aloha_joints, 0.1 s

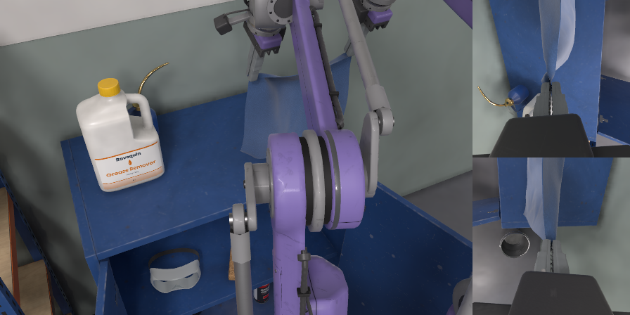R joints 9 6 76 4 64 -100, 539 -249 1212, 38 0 -92, 92 0 38, 2. L joints -23 12 74 -11 66 -65, 541 -7 1212, 38 0 -93, -93 0 -38, 2. Torso joints 330. Camera -190 335 1680, 70 -29 -65, -40 -92 -3
[-0.393, 0.214, 1.298, -0.188, 1.147, -1.139, 0.03, 0.162, 0.110, 1.320, 0.076, 1.110, -1.751, 0.02, 0.330]

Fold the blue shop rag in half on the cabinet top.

[-0.416, 0.130, 1.312, -0.198, 1.152, -1.114, 0.02, 0.172, 0.025, 1.324, 0.080, 1.112, -1.763, 0.01, 0.330]
